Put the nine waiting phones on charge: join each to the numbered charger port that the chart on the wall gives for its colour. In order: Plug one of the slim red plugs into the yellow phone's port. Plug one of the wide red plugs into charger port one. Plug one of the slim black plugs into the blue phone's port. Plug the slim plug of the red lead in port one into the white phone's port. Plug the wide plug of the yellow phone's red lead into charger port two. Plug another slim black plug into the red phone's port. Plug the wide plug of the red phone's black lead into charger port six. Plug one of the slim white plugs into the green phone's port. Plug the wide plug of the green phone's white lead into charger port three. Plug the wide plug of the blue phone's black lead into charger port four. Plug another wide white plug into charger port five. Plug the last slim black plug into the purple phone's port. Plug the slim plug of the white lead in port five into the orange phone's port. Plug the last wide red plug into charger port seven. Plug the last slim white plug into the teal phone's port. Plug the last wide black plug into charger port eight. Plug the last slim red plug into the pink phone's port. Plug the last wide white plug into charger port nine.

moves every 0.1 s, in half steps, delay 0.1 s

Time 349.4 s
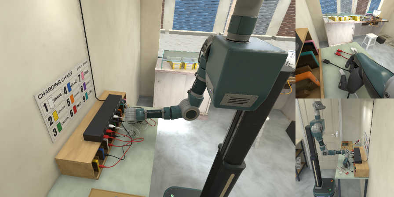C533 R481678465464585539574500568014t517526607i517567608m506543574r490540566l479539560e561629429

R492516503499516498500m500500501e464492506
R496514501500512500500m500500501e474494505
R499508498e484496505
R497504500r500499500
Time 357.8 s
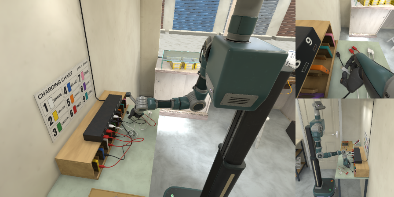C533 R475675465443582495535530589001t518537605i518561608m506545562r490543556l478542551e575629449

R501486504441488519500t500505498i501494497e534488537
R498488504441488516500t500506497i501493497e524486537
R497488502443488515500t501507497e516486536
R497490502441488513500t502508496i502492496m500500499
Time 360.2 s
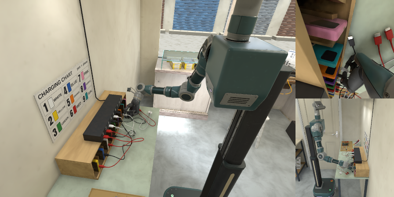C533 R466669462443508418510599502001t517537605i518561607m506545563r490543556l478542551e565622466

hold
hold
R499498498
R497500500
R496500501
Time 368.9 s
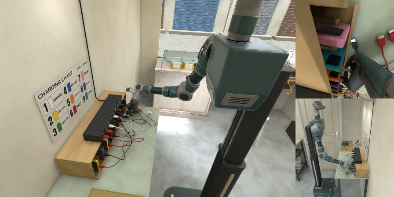C533 R463670464439508421511599501000t514539605i518560609m506545562r489543556l478542551e563622465

R496496501501512502500
Ri504481487
hold
hold
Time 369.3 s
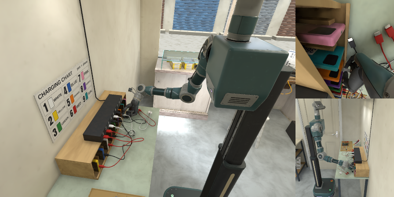C533 R462670463433508426511599501000t514539605i518560609m506545562r489543556l478542551e566624463

R496496501507502499500
R494494499514502499500
R494494499518500501500
R496496501516500500500
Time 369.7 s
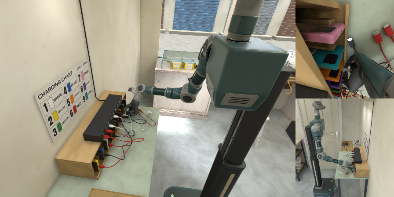C533 R462670463433512427512599505000t514539605i519561609m506545562r489543556l478542551e567624463

R494498502
R495500504501500502500
R495500507491500502500
R496500508484502502500
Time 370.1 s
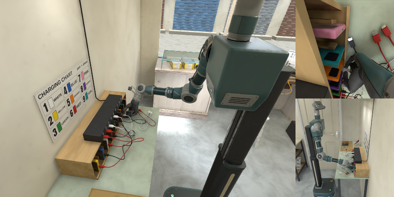C533 R463670463433516427512599511000t515539605i519560609m506545562r489543556l478542551e568624463

R495496507480502503500
R497494505480500503500
R495494504484500502500
R496496501
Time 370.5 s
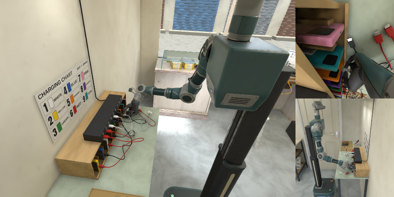C533 R463670463433506426511599498000t514539605i519561609m506545562r489543556l478542551e566623463

R494498499502502503500
R494498502511502501500
hold
hold
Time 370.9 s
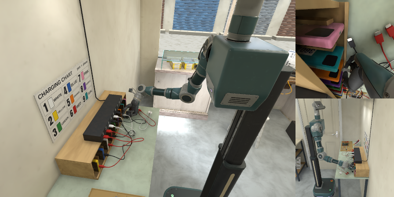C533 R462670463433507426511599499000t514539605i518561609m506545562r489543556l478542551e566624463

R495498504501500502500
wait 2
R498496501
R501496502
R506496501t505517490i503482488
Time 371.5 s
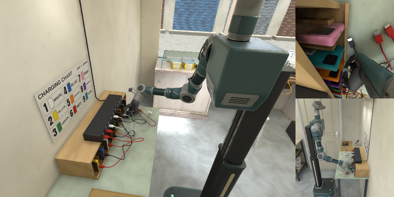C533 R463670463433508426511599501000t515539605i519561609m506545562r489543556l478542551e566624463

R507496499
hold
hold
hold
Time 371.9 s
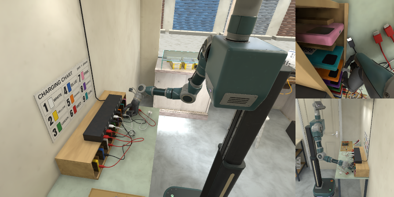C533 R463670463433508426511599501000t515539606i519561609m506545562r489543556l478542551e567624463

R503496500492500496500
R501496502484500492500
R498496501478500492500
R498496501481500492500
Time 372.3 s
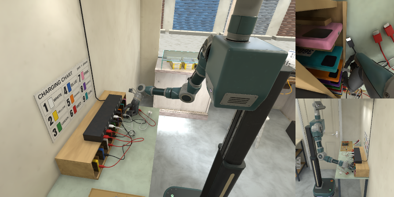C533 R463669463433505426514599493000t515539606i519560609m506545562r489543556l478542551e566623463

R497496502488500494500
hold
R495498504
R494498505
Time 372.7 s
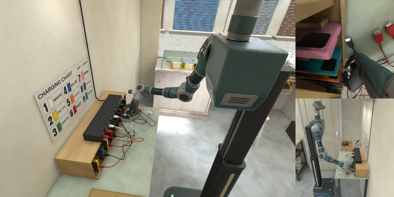C533 R463669463433501425518597486000t515539606i519560609m506545562r489543556l478542551e562622464

hold
hold
R492496503t506518488i503480487
R490496503
R487496506t506519487i503480486
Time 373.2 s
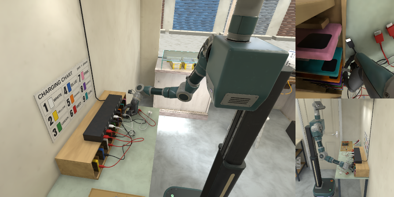C533 R463669464434501425518597486000t514539606i519561609m506545562r489543556l478542551e561622464

R487496506
R487496506
R485496507
hold
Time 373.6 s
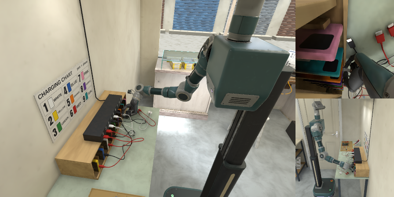C533 R462669464434501425518597486000t514540605i519561609m506545562r489543556l478542551e560622464

hold
R491496505
hold
Rt507518488
R497496502504502502500t506513492i503484490m500500503r500499501l500499501
R503496500508502501500t505501498i501494495m500499506r500499504l500499503
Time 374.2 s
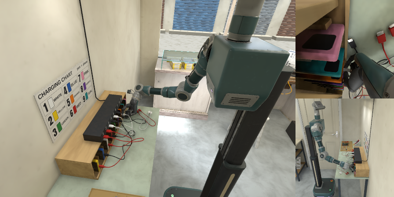C533 R461669464434502425518597486000t513539605i519561609m506545562r489543556l478542551e560622465

R506494501516500500500t504493502i500501499m500498509r500498505l501497506
R507492502517500499500t504492502i500502499m500499508r501498508l501498507
R511494511517500499500t502492502i500502499m500500506r501498507
R512494519513500500500t502494501m500500502
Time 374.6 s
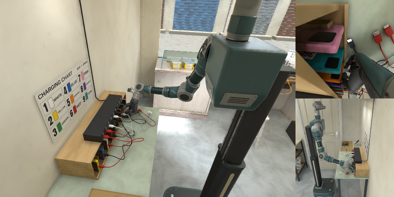C533 R462669465433509426519598495005t517533606i518563608m506543572r490540564l479539558e563622465

R520492525512500499500t501496500m500501501
R528486526514500499500t500500499l500500501
R536478520518504506500t499502499i500499500
R538470513520508515500
